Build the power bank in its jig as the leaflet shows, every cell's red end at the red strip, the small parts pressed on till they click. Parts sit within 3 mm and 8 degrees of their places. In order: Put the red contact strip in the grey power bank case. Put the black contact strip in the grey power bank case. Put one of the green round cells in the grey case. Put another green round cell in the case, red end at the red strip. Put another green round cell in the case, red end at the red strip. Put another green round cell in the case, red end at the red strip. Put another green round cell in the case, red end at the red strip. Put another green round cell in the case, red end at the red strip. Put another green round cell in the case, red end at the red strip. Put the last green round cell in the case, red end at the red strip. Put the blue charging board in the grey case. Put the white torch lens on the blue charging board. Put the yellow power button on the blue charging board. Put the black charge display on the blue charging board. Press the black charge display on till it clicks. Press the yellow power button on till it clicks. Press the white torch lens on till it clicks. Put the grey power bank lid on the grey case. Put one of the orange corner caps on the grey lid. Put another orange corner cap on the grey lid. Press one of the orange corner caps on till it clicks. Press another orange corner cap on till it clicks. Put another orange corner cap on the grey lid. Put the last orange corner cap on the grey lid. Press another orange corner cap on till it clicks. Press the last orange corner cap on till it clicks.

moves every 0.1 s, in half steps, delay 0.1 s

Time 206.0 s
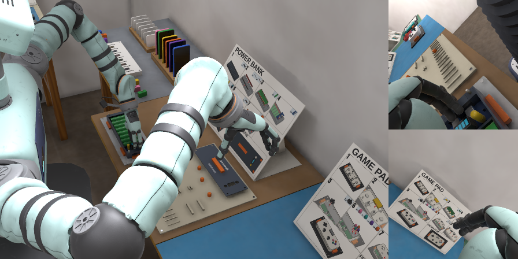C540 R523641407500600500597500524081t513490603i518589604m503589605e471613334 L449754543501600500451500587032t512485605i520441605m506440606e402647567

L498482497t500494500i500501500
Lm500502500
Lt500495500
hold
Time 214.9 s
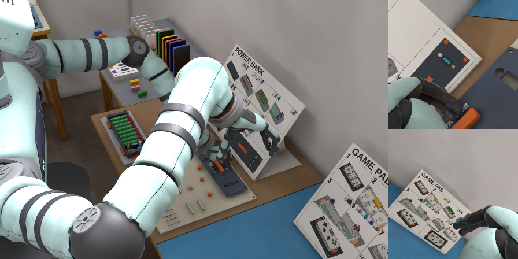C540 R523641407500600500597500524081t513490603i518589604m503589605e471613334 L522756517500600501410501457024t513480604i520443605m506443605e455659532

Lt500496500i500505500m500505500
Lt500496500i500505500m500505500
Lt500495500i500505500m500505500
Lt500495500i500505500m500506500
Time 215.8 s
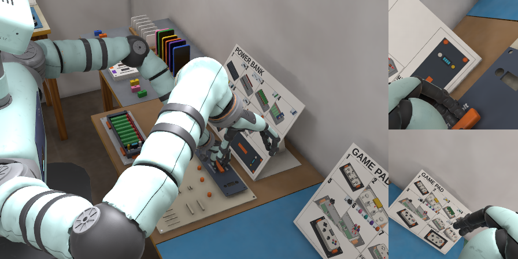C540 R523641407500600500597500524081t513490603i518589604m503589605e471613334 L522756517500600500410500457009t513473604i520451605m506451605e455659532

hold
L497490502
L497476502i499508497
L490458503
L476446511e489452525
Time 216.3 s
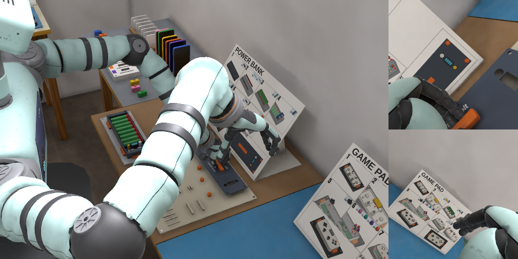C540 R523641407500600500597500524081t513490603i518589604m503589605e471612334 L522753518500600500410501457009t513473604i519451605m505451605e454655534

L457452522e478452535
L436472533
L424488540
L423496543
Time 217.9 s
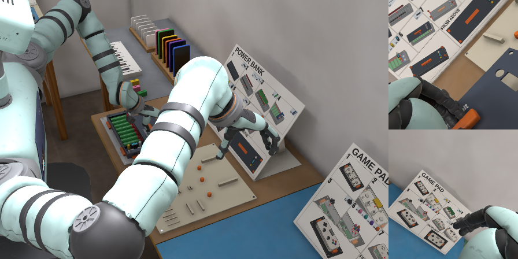C540 R523641407500600500597500524081t513490603i518589604m503589605e471613334 L462746550500600501410501457009t513473604i520451605m505451605e403642567

L423498538
L423498538
L435504532
L455514523
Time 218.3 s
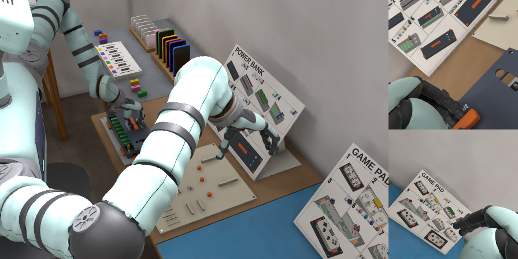C540 R523641407500600500597500524081t513490603i518589604m503589605e471613334 L445746559500600501410501457009t513473604i520451605m505451605e389639568

L475514512
L490506503
hold
hold
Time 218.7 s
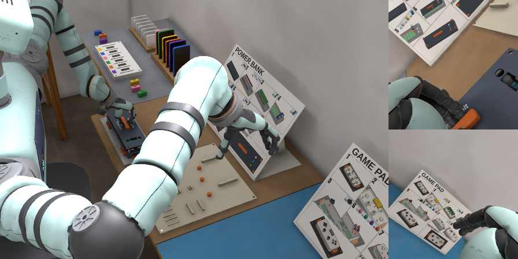C540 R523641407500600500597500524081t513490603i518589604m503589605e471613334 L441749561500600501410500457009t513473604i520451605m505451605e388640568

hold
L498504497501500497500
L499510498500500496500
L499506498500500496500
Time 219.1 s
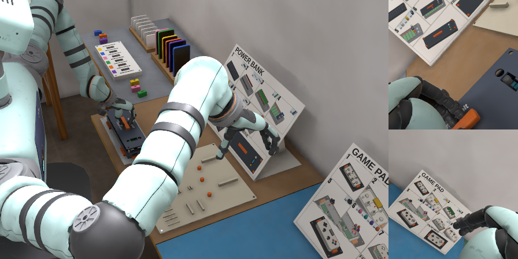C540 R523641407500600500597500524081t513490603i518589604m503589605e471613334 L441750561501600501410501457009t513473604i520451605m505451605e389641568

hold
hold
hold
L499498498
L499500498
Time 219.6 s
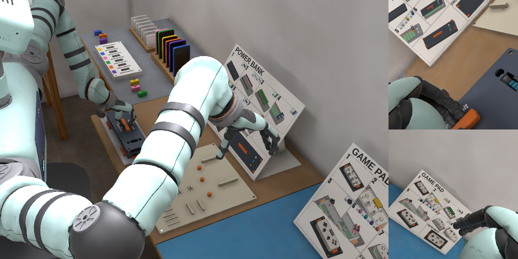C540 R523641407500600500597500524081t513490603i518589604m503589605e471613334 L441751561503600501410503457009t513473604i520451605m505451605e389642568

L499502498
L499504498
L499506498
L499506498
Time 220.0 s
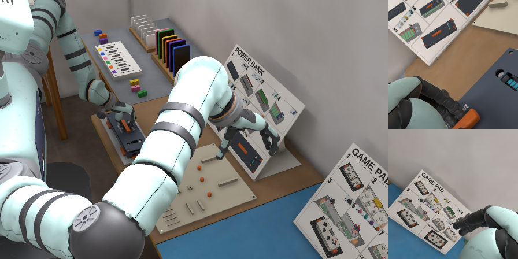C540 R523641407500600500597500524081t513490603i518589604m503589605e471613334 L441752561503600501410503457009t513473604i520451605m505451605e390643568

hold
hold
hold
L499500498
L499502498
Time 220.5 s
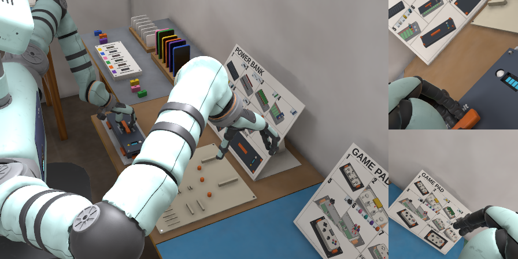C540 R523641407500600500597500524081t513490603i518589604m503589605e471613334 L441753561503600501410503457009t513473604i520451605m505451605e391644568

hold
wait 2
Lt500492498i499505498m500504498
Lt501500500i500501500m500501500
Lt500501500i500499500m500499500
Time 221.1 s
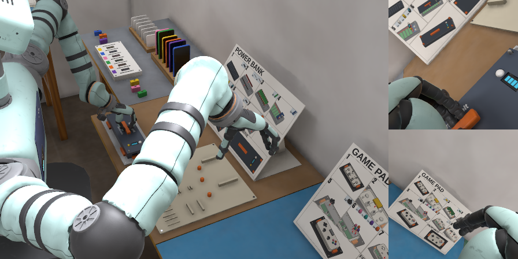C540 R523641407500600500597500524081t513490603i518589604m503589605e471613334 L441754561503600501410503457010t512473604i520451605m505451605e391644568

Lt500501500i500498500m500498500
Lt500501500i500497500m500497500
Lt500502500i500497500m500497500
Lt500508500i500490500m500491500
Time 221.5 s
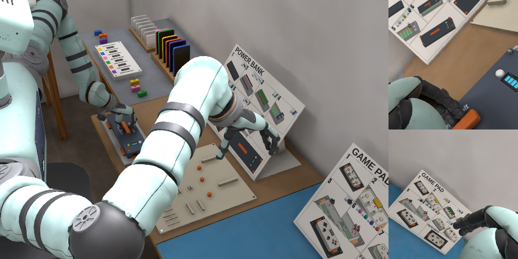C540 R523641407500600500597500524081t513490603i518589604m503589605e471613334 L441754561503600501410503457014t512475604i520449605m505448605e391644568

Lt500510500i500488500m500488500
hold
hold
hold
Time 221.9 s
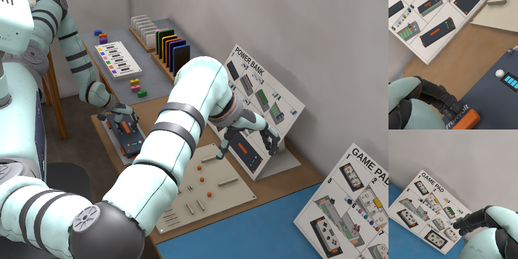C540 R523641407500600500597500524081t513490603i518589604m503589605e471613334 L441753561503600501410503457035t512484604i520437605m505437605e391644568

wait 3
L497496499
hold
L509484491500508500500
L528464480501520502500
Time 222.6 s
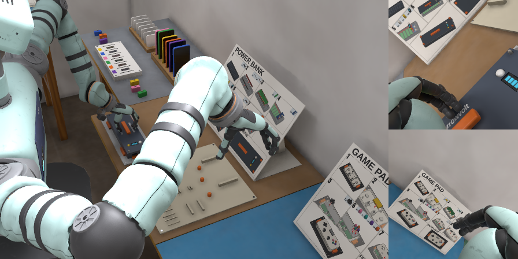C540 R523641407500600500597500524081t513490603i518589604m503589605e471613334 L442752560503600501409503459037t512486604i520436605m505436605e391643568

L555460463501536502500
L583474444500552500500
L602488432500562500500
L609494428500566500500e594508489
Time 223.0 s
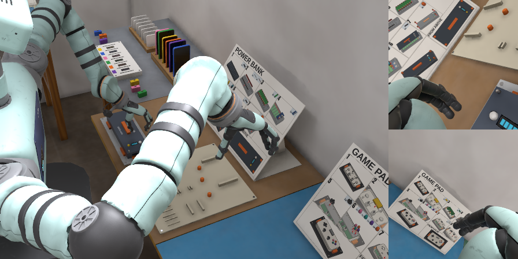C540 R523641407500600500597500524081t513490603i518589604m503589605e471613334 L456747551502600501401502488037t512486604i520436605m505436605e395641568

L611496429500566500500
L611496429501566502500
L608494426500568500500
L608492426500566500500
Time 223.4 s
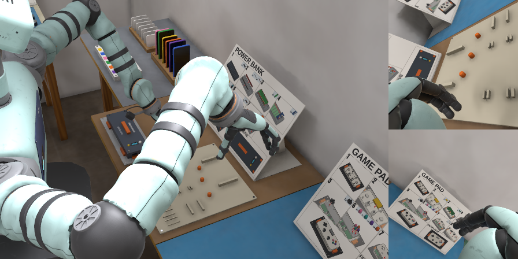C540 R523641407500600500597500524081t513490603i518589604m503589605e471612334 L483747534501600500410501544037t512486604i520436605m505436605e421645562

L602500429500564500500
L597512437500560500500
L572524453500546500500
L534532474500526500500
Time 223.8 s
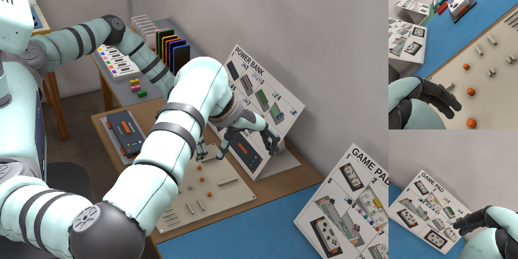C540 R523641407500600500597500524081t513490603i518589604m503589605e471612334 L504750521500600500438500578037t512486604i520436605m505436605e439657550

L509528491501510497500
L496512497501502497500
L496502500
hold
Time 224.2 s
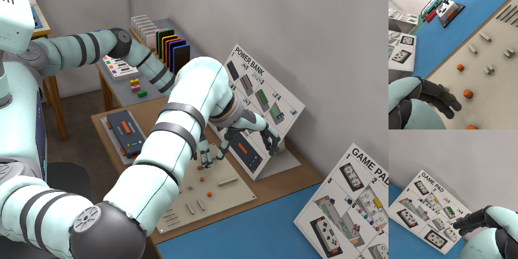C540 R523641407500600500597500524081t513490603i518589604m503589605e471612334 L505755520501600500442500581037t512486604i520436605m505436605e440662548

hold
L498510501t500495500i500505500m500505500
L497522502
L497520502t500495500i500505500m500505500
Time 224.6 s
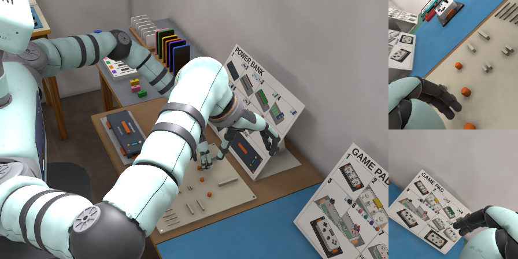C540 R523641407500600500597500524081t513490603i518589604m503589605e471612334 L505757520501600500442500581030t512482604i520440605m505439605e440664547

L497514499i500501500m500501500
L497506499t501493499i500504499m500503499
L497500499t501500500i500501500m500501500
Lt500495499i500503499m500504499
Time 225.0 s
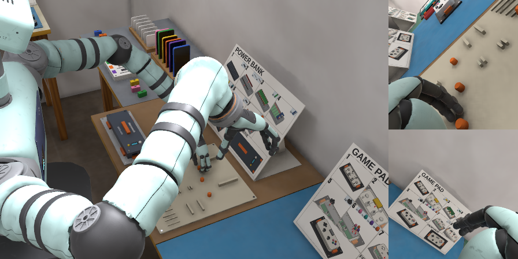C540 R523641407500600500597500524081t513490603i518589604m503589605e471612334 L505760520501600500441500581023t513478604i520443605m505442605e440666547

Lt500502500i500499500m501499500
Lt500500501i500502500m501502500
Lt500498501i500503501m500504501
hold
Lt500495500i500504500m500505500
Lt500495500i500506500m500506500
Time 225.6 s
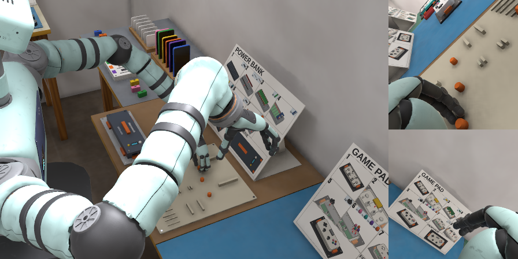C540 R523641407500600500597500524081t513490603i518589604m503589605e471612334 L505760520501600500441500581016t513475605i520446606m505447606e440666547

Lt500495500i500506500m500506500
Lt500495500i500506500m500505500
Lt499500500i500505500m500506500
Lt500496499i499502499m500502499
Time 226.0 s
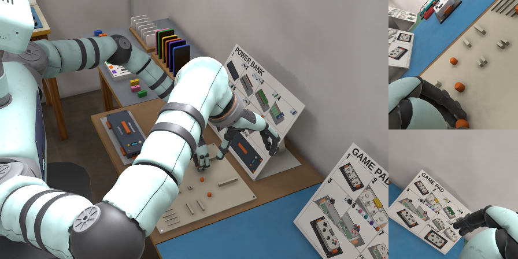C540 R523641407500600500597500524081t513490603i518589604m503589605e471612334 L505760520501600500441500581007t513472605i520452606m505452606e441666547

Lt501491497i499503498m500503498
Lt501487496i499503498m500503497
Lt501489496
Lt501489497i499506499m499505498
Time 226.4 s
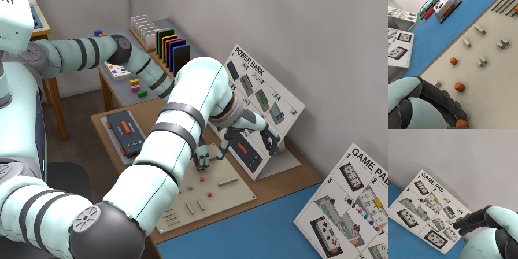C540 R523641407500600500597500524081t513490603i518589604m503589605e471612334 L505760520501600500441500581006t513471604i520452605m506453605e440666547

Li499506498
Li499507498
L498492501
L498468501500502500500
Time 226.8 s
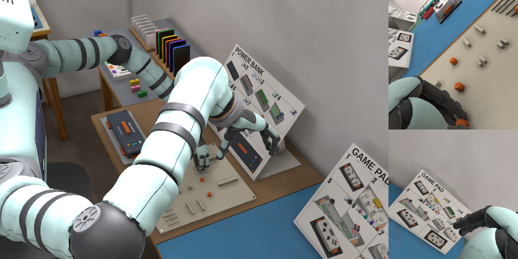C540 R523641407500600500597500524081t513490603i518589604m503589605e471612334 L505760520501600500441500581005t513470605i521452606m505453606e440666547

L495444503
L475434521500504500500
L452438545500506500500
L433460565500506500500
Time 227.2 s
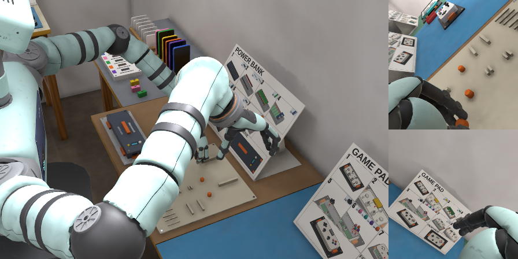C540 R523641407500600500597500524081t513490603i518589604m503589605e471612334 L502749524501600501443500582004t513470605i521452606m505453606e435655554

L423482575498506501500
L419494580498506501500
L417498581499506503500
L417498581501506502500
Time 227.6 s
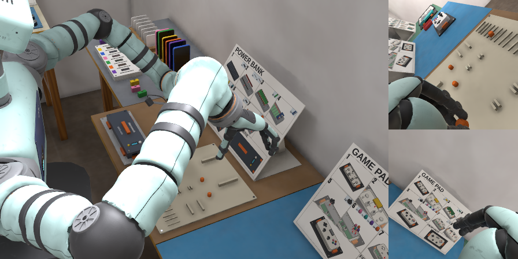C540 R523641407500600500597500524081t513490603i518589604m503589605e471612334 L485745540501600500447501585004t513470605i521452606m505453606e420652562

L419498582500506500500
L419498580500506500500
L416498579
L419496580501504502500
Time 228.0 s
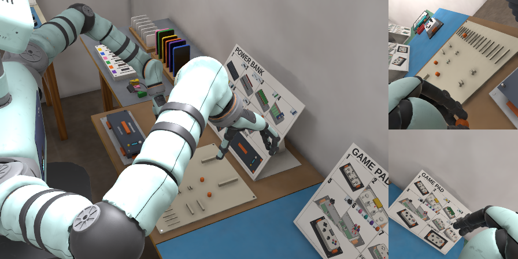C540 R523641407500600500597500524081t513490603i518589604m503589605e471612334 L467745558501600500450501587004t513470605i521452606m505453606e406650567

L419496580501506502500
L419498580500506500500
L420500579500506500500
L423502575501506502500
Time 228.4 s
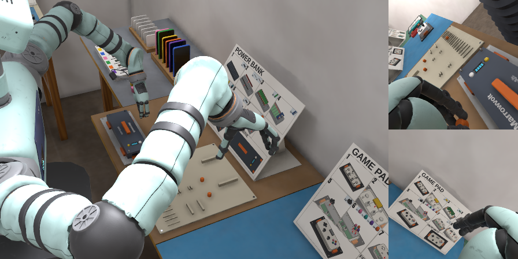C540 R523641407500600500597500524081t513490603i518589604m503589605e471612334 L449745576502600500454501589004t514470605i521452606m505453606e399651568

L429506569501504502500
L448514550
L468520529500502500500
L485514511t500491497i498507498
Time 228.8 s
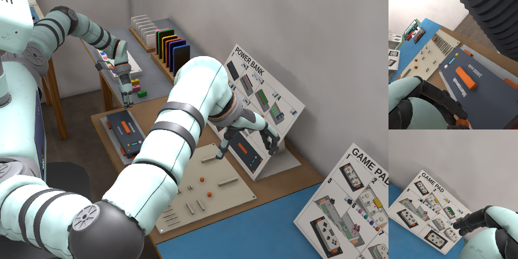C540 R523641407500600500597500524081t513490603i518589604m503589605e471612334 L436748589501600500456501590004t514470605i521452606m505453606e398657568

hold
L499496498503500501500
L499496498
hold
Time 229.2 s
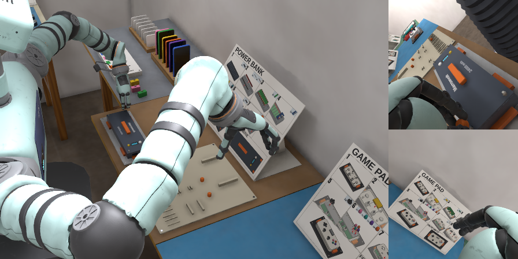C540 R523641407500600500597500524081t513490603i518589604m503589605e471612334 L435750591501600500457500590004t513470605i521453606m505453606e398658567

L498498497
L498502497
L498506497
L500504496
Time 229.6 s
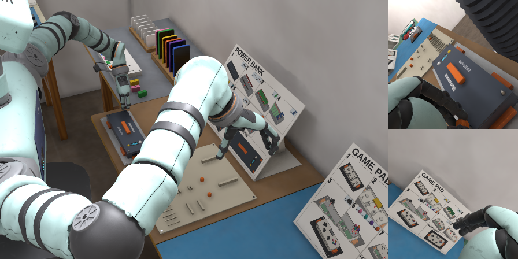C540 R523641407500600500597500524081t513490603i518589604m503589605e471612334 L435751590501600500457500590004t513470605i521453606m505453606e398659567

L499500498
hold
hold
hold
L500496496
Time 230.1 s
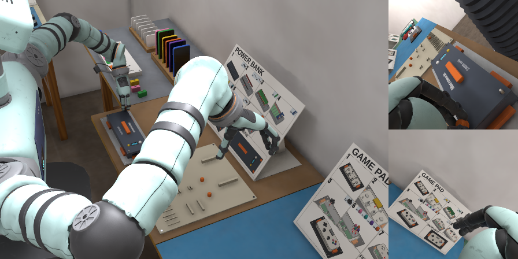C540 R523641407500600500597500524081t513490603i518589604m503589605e471612334 L435751590501600500457500590004t513470605i521453606m505453606e398659567

L500498496
hold
L499500498
L499504498
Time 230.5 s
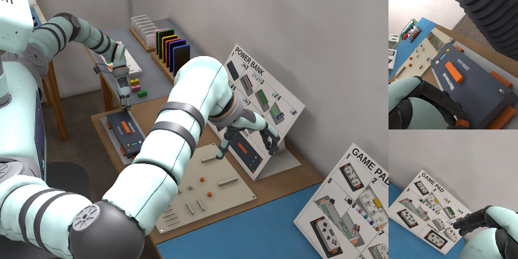C540 R523641407500600500597500524081t513490603i518589604m503589605e471612334 L435752590501600500457500590004t513470605i521453606m505453606e398660567

L498504497
L498500497
hold
hold
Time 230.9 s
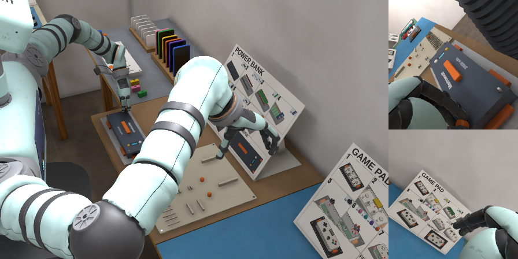C540 R523641407500600500597500524081t513490603i518589604m503589605e471612334 L435753590501600500457500590004t513470605i521453606m505454606e399661567

hold
hold
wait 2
Lt500495499i499503499m500502499
Lt499500500i500500501m500501500
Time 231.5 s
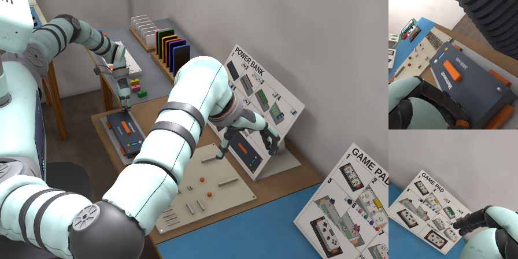C540 R523641407500600500597500524081t513490603i518589604m503589605e471612334 L435753590501600500457500590005t513471605i521453606m505454606e399661567

Lt500501500i500499500m500499500
Lt500501500i500499499m500498500
Lt500502500i500495500m500497500
Lt500503500i500497500m500497500
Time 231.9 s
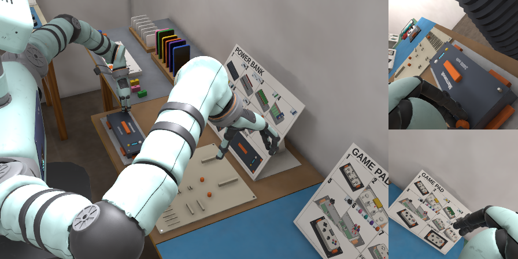C540 R523641407500600500597500524081t513490603i518589604m503589605e471612334 L435753590501600500457500590009t513473605i521451606m505452606e399661567

Lt500508499i499491499m500491499
Li499492499m500491500
Lt500504500
Li500497500m501497500
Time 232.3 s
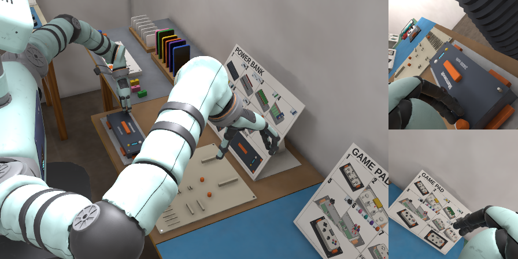C540 R523641407500600500597500524081t513490603i518589604m503589605e471612334 L435753590501600500457500590025t513480604i520442605m505443606e399661567

hold
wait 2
L498494497
hold
Li500501500
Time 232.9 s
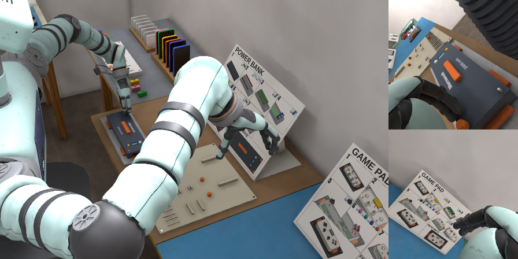C540 R523641407500600500597500524081t513490603i518589604m503589605e471612334 L435753590501600500457500590025t513480605i520441605m506442605e398660567

L506486490
L519468476
L538464454
L560476427
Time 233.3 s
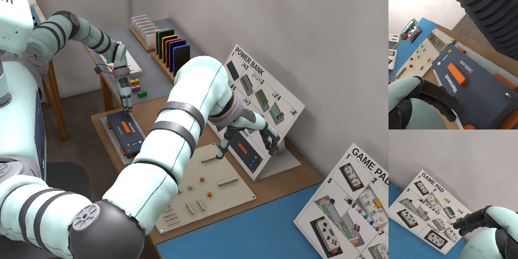C540 R523641408500600500597500524081t513490603i518589604m503589605e471612334 L438749587501600501457500590025t513480605i520442605m506442605e397654568

L574488411
L580494405e537486496
L580494405e543496495
L579494403e542504493
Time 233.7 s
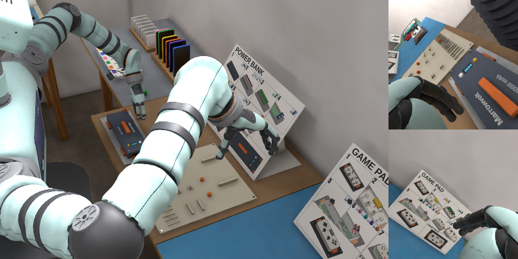C540 R523641407500600500597500524081t513490603i518589604m503589605e471612334 L455747568501600501457500590025t513480605i520442605m506442605e404651567

L577494404e549502489
L577496404
L577496404
L578496406
